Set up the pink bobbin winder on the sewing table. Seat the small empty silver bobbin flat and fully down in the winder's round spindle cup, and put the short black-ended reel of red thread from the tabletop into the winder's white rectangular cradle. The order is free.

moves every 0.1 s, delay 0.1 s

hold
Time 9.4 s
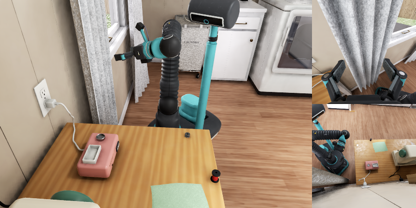C533 R467586475418531548551502586096e522582542

R502501496500499500500
R506504490500497499500
R511506483501495498500
R509505487501496499500
hold
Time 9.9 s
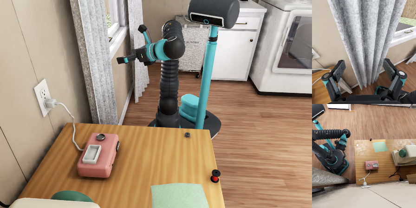C533 R470588469416532544546500589096e521581540

R500500500
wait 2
R500500499500499500500
R501503492500496499500
R502506484501492497500
R505510472502487496500
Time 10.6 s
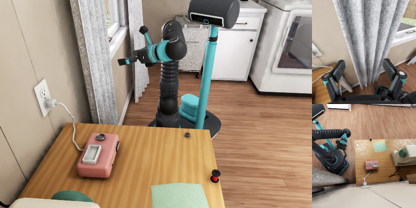C533 R471589467414532540543499591096e521581539

R508512464503484496500
R511515457503481495500
R513517453503478494500
R517519450503475494500
R521520448503474493500
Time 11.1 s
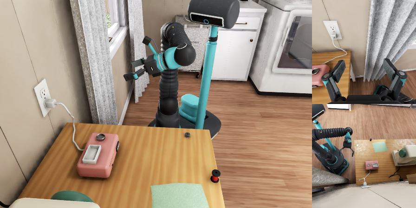C533 R476597445409539512510491599096e520581533

R525520446503474493500
R528521446503473494500
R532521447502472494500
R536520448501472494460
R539519450501472495460
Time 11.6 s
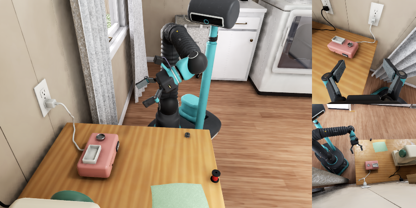C533 R491608417417549472461487591096e520580527

R541520452501472495460
R543519455500473495500
R544518458499475496469
R544517462499476496500
R544515465499476496500
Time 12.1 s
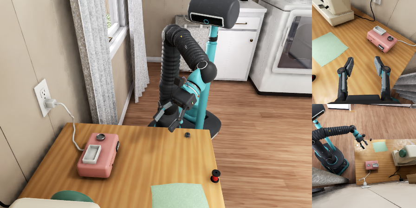C533 R513618392443555439423490564056e522580520

R543514468498478496500
R542513472498480496500
R540513475498482497500
R536511477497484497500
R532511480497486497500
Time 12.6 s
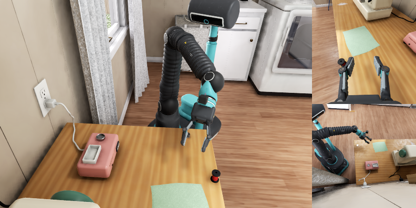C533 R536626376471556422406496533054e525581512

R527509484498488498500
R521507488499491498500
R515504492499494499500
R508502496499496499500
R504501498
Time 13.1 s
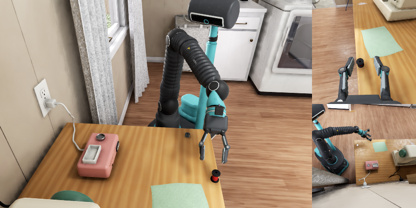C533 R547629369486554417401500517054e526582508

hold
hold
hold
hold
hold
R501507496
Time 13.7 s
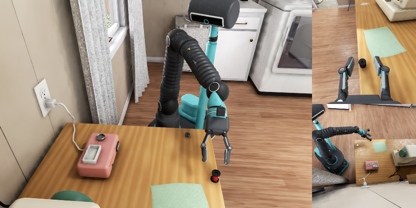C533 R548630369487554417401500515054e526582508

R502515491
R503519489
R502517491500501500488
R501514494
R500509497
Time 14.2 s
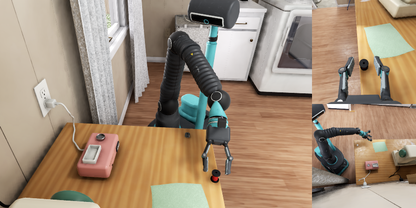C533 R549638364486554417401500516054e528583502

R499504499
hold
hold
R500499500500500500478
hold
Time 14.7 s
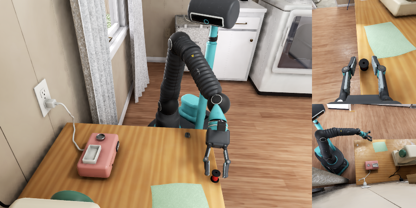C533 R549639364486554417401500516034e528583501

R500500500
hold
hold
R500500501500500500494
hold
R500500500
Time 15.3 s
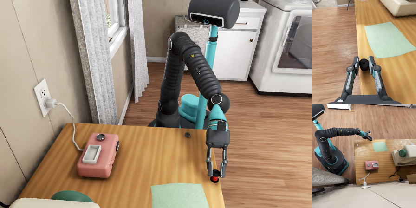C533 R549639364486554417401500516025e528583501

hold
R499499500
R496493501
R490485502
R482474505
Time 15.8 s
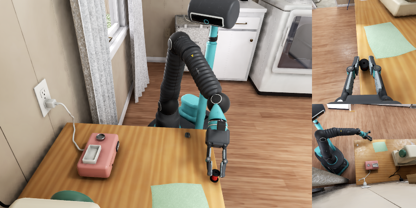C533 R548637364486554417401500516025e527583503

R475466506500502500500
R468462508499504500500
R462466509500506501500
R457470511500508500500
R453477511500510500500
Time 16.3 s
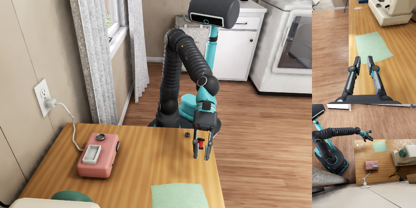C533 R531620368481554418403500523019e523581511

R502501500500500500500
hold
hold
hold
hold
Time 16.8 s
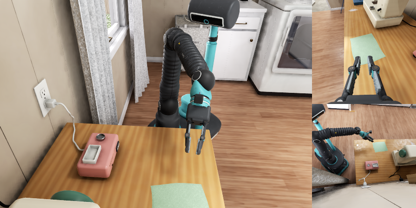C533 R529618369480554418403500524019e523581511

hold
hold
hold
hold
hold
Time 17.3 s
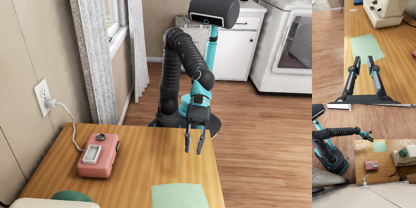C533 R529619369480554418403500524019e523581511

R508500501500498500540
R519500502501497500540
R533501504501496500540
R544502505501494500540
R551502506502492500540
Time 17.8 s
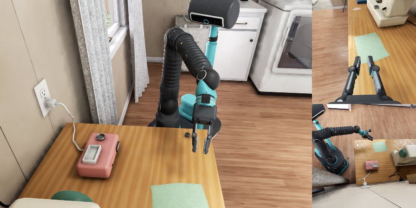C533 R540619370484555418402500519021e525581511

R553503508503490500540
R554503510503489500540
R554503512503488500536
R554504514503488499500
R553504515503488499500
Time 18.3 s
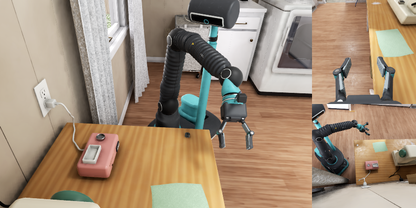C533 R569621375499559419400499501087e529582509

R552505517503489500500
R551505518502489500500
R547504518502490499500
R540504516502492499500
R529504512502495500500
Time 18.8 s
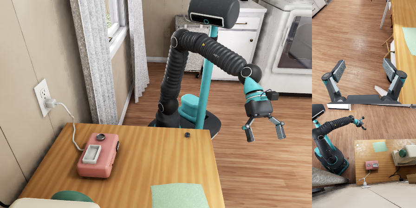C533 R595623384514562423402499482096e533583508

R518503508501496500500
R508501504
hold
hold
hold
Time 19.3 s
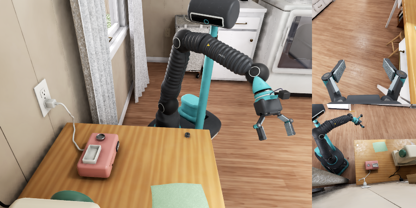C533 R602624387517563424403500478096e534583508

R500505501500502500460
R501511502500504500460
R501520502501506500460
R500527503501508499500
R501533504501511500500
